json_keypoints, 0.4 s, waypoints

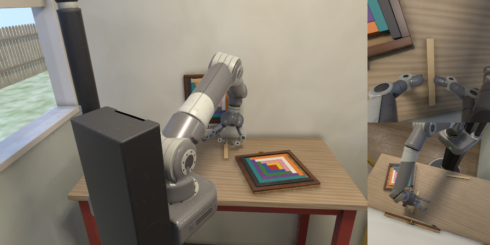R 673 218 894, -19 6 -98, -48 87 14, 21, tips 0 -23 158, 30 124 157, 0 21 160, -30 118 163. Base. Camera -383 -481 1573, 66 63 -40, 67 -74 -6
{"arm": {"points": [696.5, 211.1, 1011.1, 683.2, 200.1, 890.7, 663.7, 235.5, 896.5], "thumb": [0.0, -23.4, 157.7], "index": [30.3, 124.4, 156.9], "middle": [0.0, 20.7, 160.4], "ring": [-30.3, 118.1, 162.7]}, "base": [0.0, 0.0, 0.000]}

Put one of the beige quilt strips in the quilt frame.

{"arm": {"points": [696.4, 226.3, 1003.4, 683.1, 216.0, 882.8, 660.4, 249.3, 889.4], "thumb": [0.0, -22.7, 157.7], "middle": [0.0, 20.2, 160.2], "ring": [-30.3, 124.3, 156.6]}}
